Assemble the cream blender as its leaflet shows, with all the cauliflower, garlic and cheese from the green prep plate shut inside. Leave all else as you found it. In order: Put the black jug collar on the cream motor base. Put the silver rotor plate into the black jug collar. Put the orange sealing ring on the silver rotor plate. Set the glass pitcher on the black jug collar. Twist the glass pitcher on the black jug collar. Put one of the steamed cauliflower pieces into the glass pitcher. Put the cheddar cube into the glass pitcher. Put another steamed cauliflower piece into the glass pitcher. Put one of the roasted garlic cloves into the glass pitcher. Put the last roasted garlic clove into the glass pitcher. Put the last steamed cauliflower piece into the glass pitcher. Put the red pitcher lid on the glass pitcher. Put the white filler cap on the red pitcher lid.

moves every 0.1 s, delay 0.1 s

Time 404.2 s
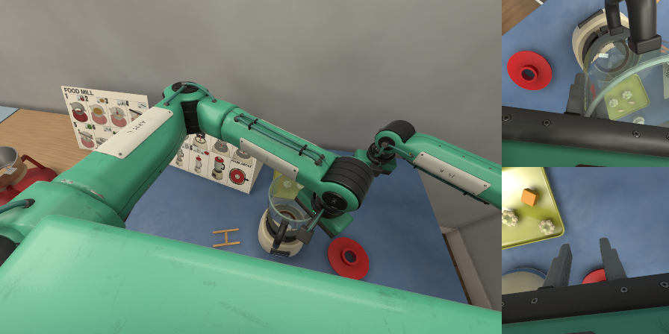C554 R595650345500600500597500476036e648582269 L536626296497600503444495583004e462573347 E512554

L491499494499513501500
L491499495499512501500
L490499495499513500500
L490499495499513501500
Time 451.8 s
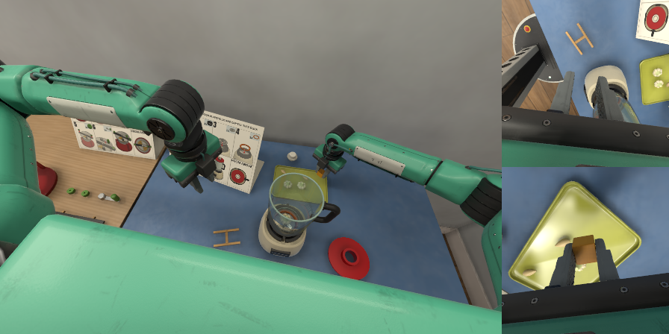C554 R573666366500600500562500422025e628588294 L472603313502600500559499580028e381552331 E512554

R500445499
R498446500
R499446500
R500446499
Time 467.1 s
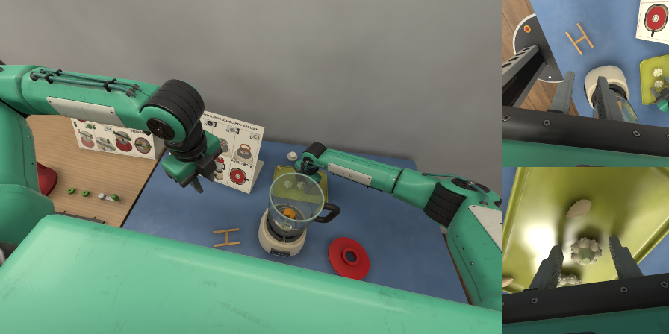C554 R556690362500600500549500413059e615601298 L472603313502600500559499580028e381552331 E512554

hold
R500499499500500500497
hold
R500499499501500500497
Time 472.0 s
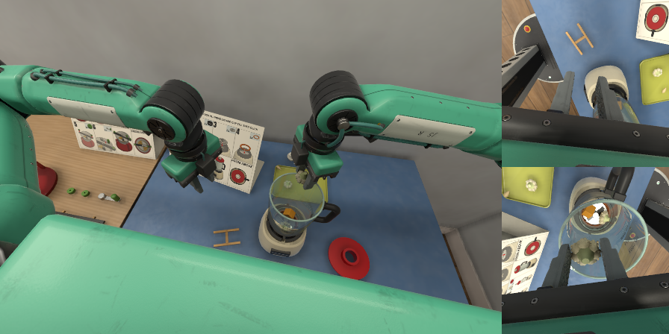C554 R530605313500600501521501402037e621565307 L472603313502600500559499580028e381553332 E512554

R496541490
R500537497
R502530499
R501523499
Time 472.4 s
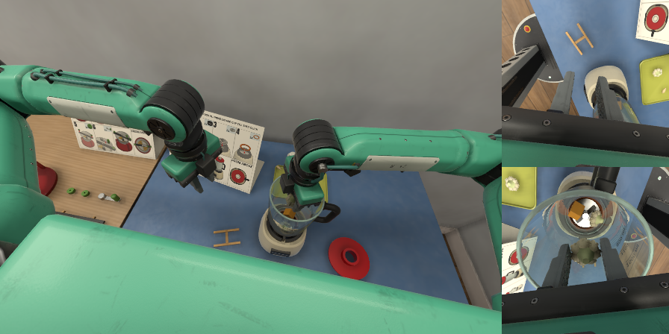C554 R528623309500600501520500402037e620574306 L472603313502600500559499580028e381553332 E512554

R501516499
R500510500
hold
hold
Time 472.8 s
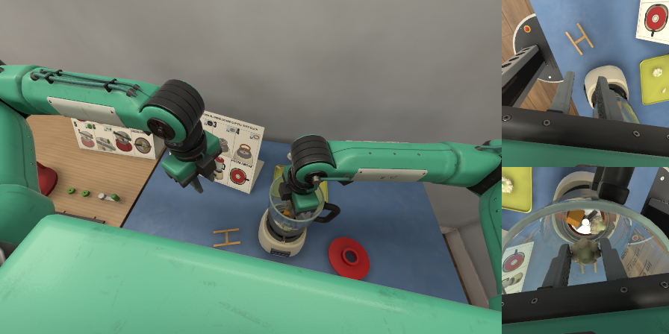C554 R528628309500600501520501402037e620577305 L472603313502600500559499580028e381553332 E512554

hold
R501499498500500500516
hold
hold
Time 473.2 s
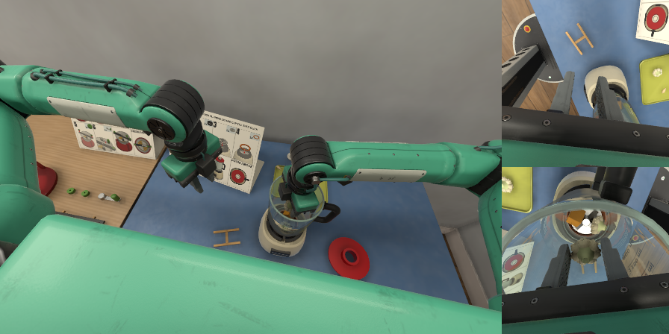C554 R528628309500600501520500402053e621577305 L472603313502600500559499580028e381553332 E512554

hold
hold
hold
hold
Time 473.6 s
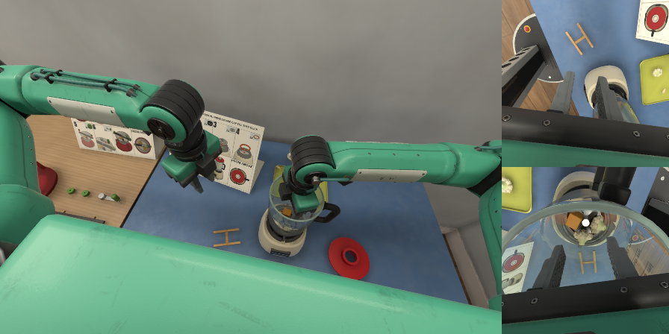C554 R528628309500600500520500402053e621577305 L472603313502600500559499580028e381553332 E512554

R500493499
R500486499
R500477499
R500471498
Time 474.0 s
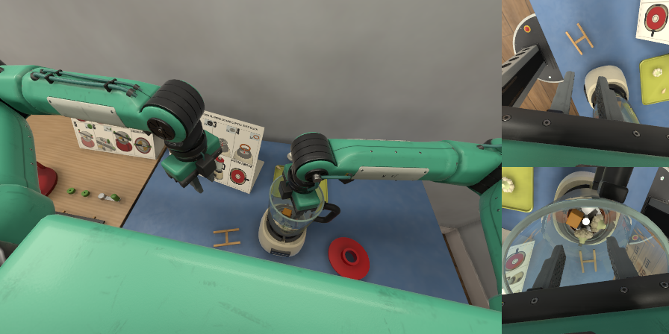C554 R528623309500600501520501402053e620574306 L472603313502600500559499580028e381553332 E512554

R501462499
R504457503500501500500e502471503
R511458512500506500500
R520463522500511500500
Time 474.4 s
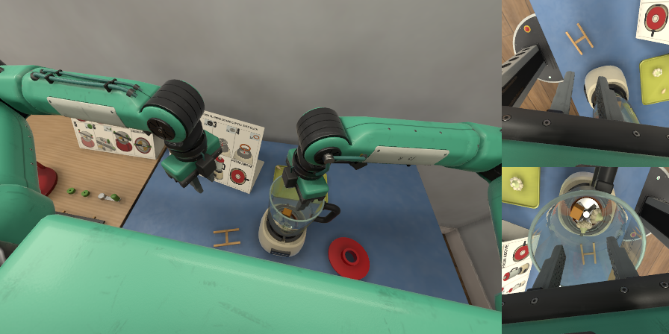C554 R529608311500600501518501402053e622563307 L472603313502600500559499580028e381553332 E512554

R529477531499513500500
R534489537500513500497
R535496539500513500500
R534498539501514500497
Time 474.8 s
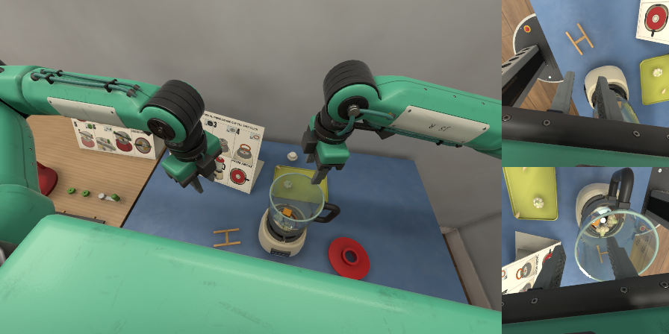C554 R543599327500600500497500400050e630560300 L472603313502600500559499580028e381553332 E512554

R534500538501514500500
R535502538500513500497
R535506538500513500500
R534511538501513499497
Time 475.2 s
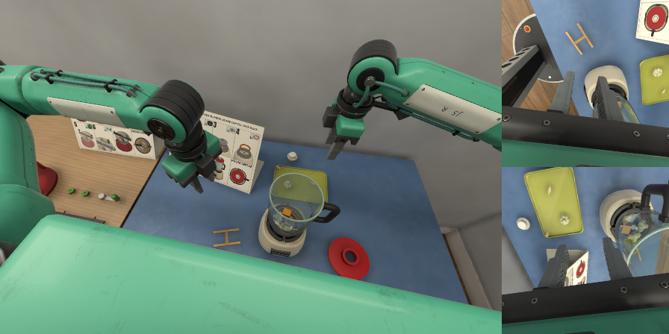C554 R558601344499600499477499403044e635561295 L472603313502600500559499580028e381553332 E512554

R530520535501513499500
R526530532501514500497
R521539525501514500500
R517545519501513500500
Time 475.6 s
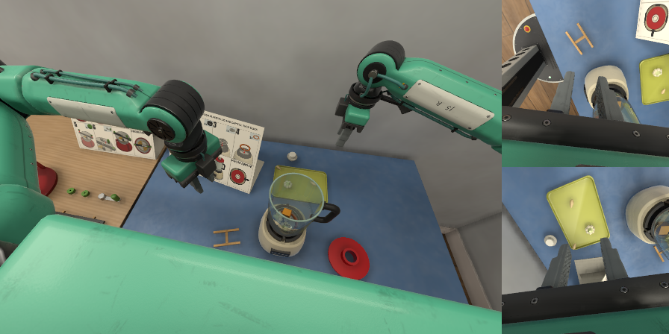C554 R568610357499600500460500408038e636566293 L472603313502600500559499580028e381553331 E512554

R510549512500513499500e496518501
R505552507500513499500
R501553503501513500500
R499553501501513500497
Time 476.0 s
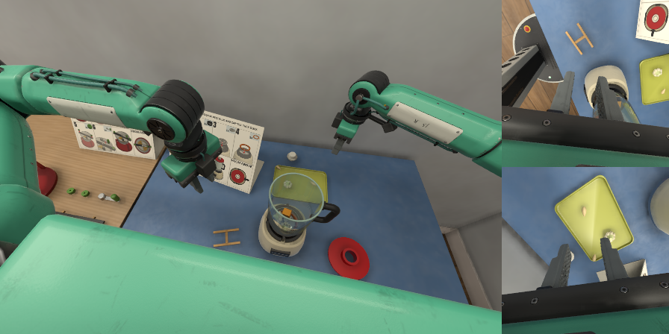C554 R573635362500600499441499419038e635575293 L472603313502600500559499580028e381552331 E512554

R498552500501512500500
R498552499501509500500
R499552497501505500500
R499550497
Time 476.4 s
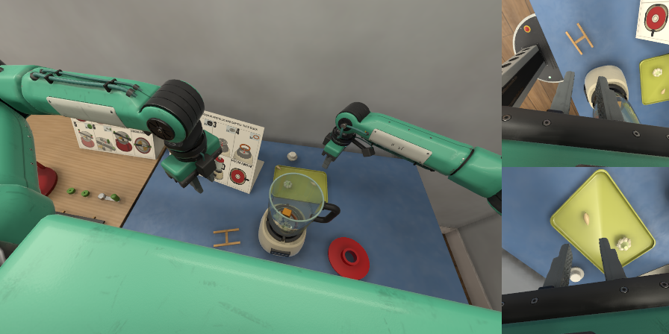C554 R572657362500600500431500428035e631586292 L472603313502600500559499580028e381552331 E512554

R500545497
R500540498500500500500
R501534499
R501527499
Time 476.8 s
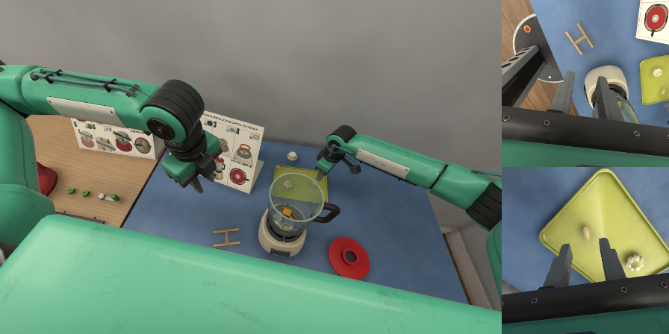C554 R572675362500600499431500428035e628594292 L472603313502600500559499580028e381552331 E512554

R501520499
R500514499
R500507499
R500501499
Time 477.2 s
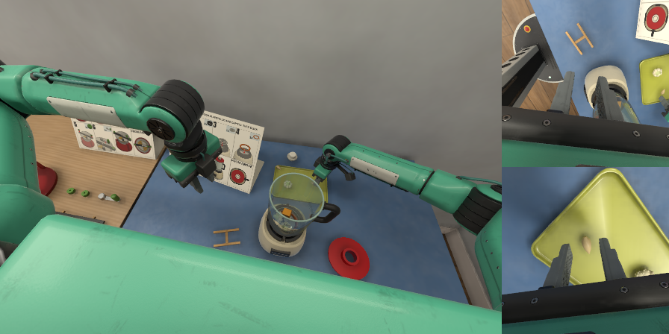C554 R572682362500600500431500428035e626597292 L472603313502600500559499580028e381552331 E512554

hold
hold
hold
hold
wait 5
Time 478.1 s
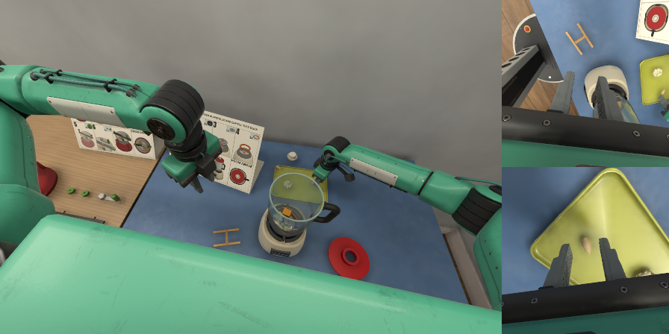C554 R572682362500600500431500428035e626597292 L472603313502600500559499580028e381552331 E512554

hold
hold
hold
hold
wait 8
